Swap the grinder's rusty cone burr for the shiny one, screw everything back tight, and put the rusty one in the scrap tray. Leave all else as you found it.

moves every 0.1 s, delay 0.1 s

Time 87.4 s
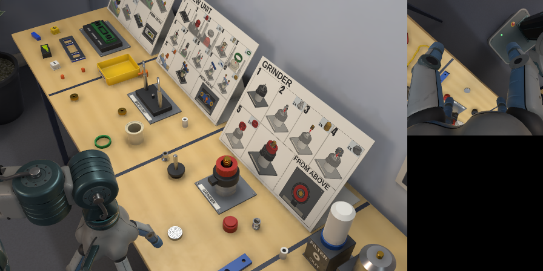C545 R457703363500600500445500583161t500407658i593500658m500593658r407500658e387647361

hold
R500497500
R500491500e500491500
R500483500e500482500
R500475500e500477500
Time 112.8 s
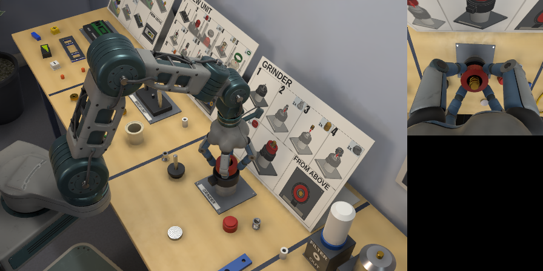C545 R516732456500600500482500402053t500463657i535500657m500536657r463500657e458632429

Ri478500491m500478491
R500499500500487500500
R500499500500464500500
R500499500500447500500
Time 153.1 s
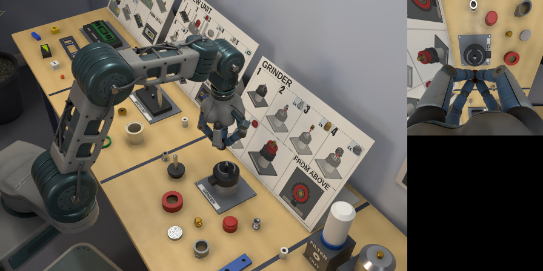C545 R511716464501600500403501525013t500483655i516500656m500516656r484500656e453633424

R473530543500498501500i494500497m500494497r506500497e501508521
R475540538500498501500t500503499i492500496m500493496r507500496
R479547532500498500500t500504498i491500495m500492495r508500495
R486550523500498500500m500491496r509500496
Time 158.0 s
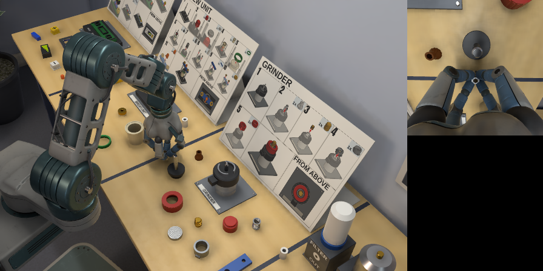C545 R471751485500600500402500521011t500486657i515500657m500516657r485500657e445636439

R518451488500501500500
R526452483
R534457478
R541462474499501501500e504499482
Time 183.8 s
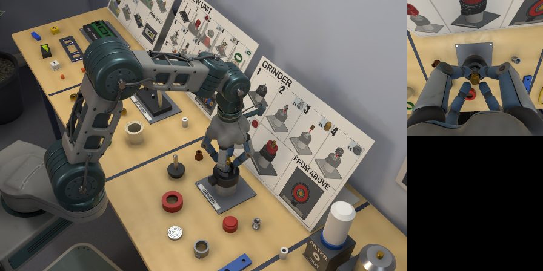C545 R516728456500600499483499401033t500474657i525500658m500525657r474500657e457632427

R500500501500443500500
R500500500500443500500
R500500500500443500500
R500500500500443500500e500504496
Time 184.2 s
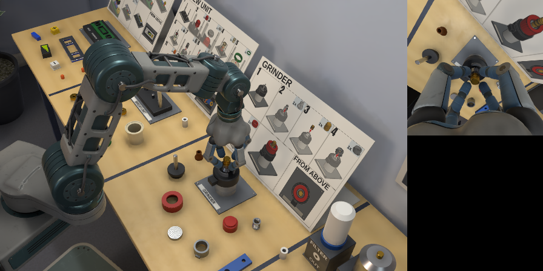C545 R516728456500600500562500421032t500474658i525500658m500525658r475500657e457633426

R500500500500443500500
R500499500500443500500
R500500500500443500500
R500500500499443500500
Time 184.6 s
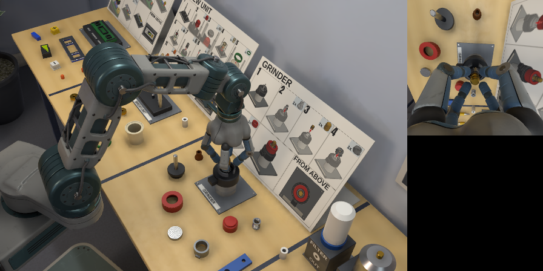C545 R516728456500600500600500493032t500474658i525500658m500525658r475500657e457634425

R500500500499443500500
R500500501500443500500e501504497
R500500500500443500500
R500500499500443500500
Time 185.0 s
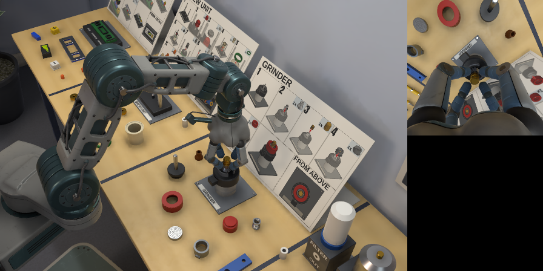C545 R516728456500600500572500569032t500474658i525500658m500525658r475500657e457635424

R500500500500443500500
R500500501500443500500
R500499500500443500500
R500500500500443500500e499504497
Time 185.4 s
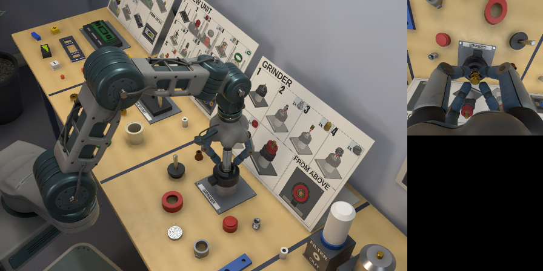C545 R516728456500600500497500600032t500474658i525500658m500525658r475500657e457635424

R500500500500443500500
R499500499500443499500
R500500500500446499500t500507500i494500500m500494500r506500500
R500500501500464500500t500513500i488500500m500488500r512500500
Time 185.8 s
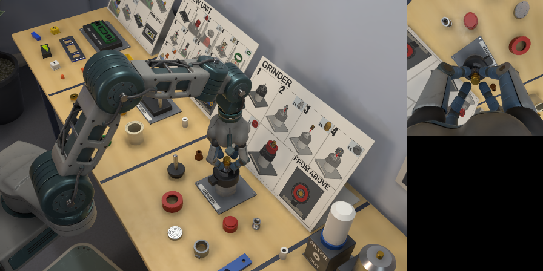C545 R516728455500600500424500565032t500474658i525500658m500525658r475500657e457637423

R500500501500485500500t500513500i487500500m500488500r512500500
R500500501500496500500t500503498i496500498m500496498r503500498
Rt500507495i489500493m500489493r510500494
Rt500513491i481500487m500481487r518500488
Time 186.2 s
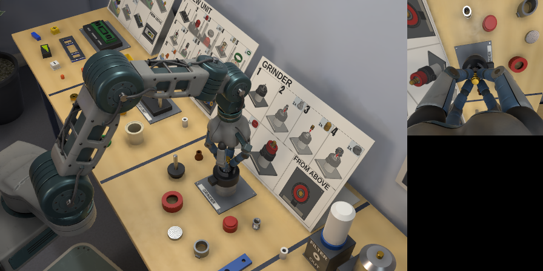C545 R516728456500600500407500536017t500483659i518500659m500519659r482500659e457637423

Rt500515491i478500486m500478486r521500487
Rm500478487
R499498500500512500500t500520488i470500480m500470480r529500481
R499498500500533500500t500521487i468500478m500468478r531500479
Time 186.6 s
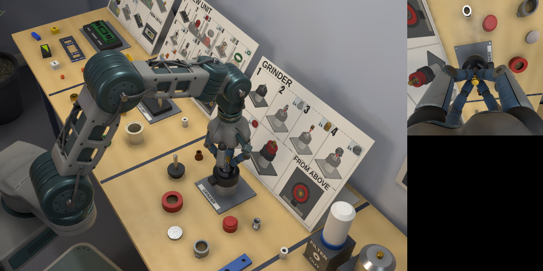C545 R516728456500600500407500536015t500484657i517500657m500517656r483500656e457637423

R500498500500548500500
R500498500500553500500t500521487m500468478e499499499
R500498500500554500500
R499498500500554500500
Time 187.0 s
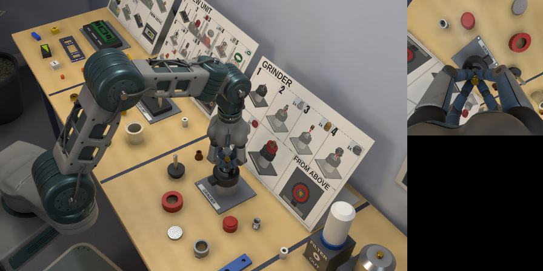C545 R516728456500600500444500583014t500484656i517500656m500517656r484500656e457636423

R499498501500555500500
R499498501500554500500
R500498501500554500500e500500500
R500498501500554500500
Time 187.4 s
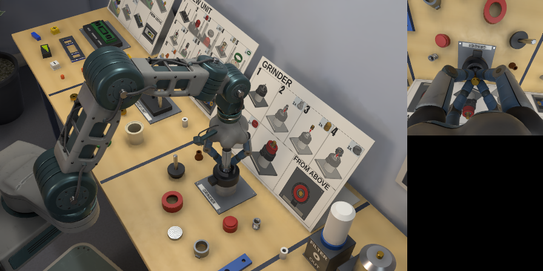C545 R516728455500600500519500598014t500484656i517500656m500517656r483500656e457635424

R500498501500554500500
R500498501500554500500
R500498501500554500500
R500498501500554500500
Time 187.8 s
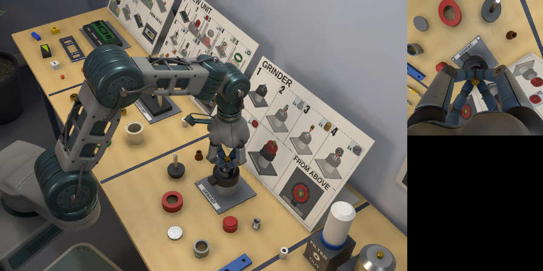C545 R515728456500600500583500555014t500484656i517500656m500517656r483500656e457635424

R500498501500554500500
R500498501500554500500e499500499
R500498501501546500500
R500498500501532500500
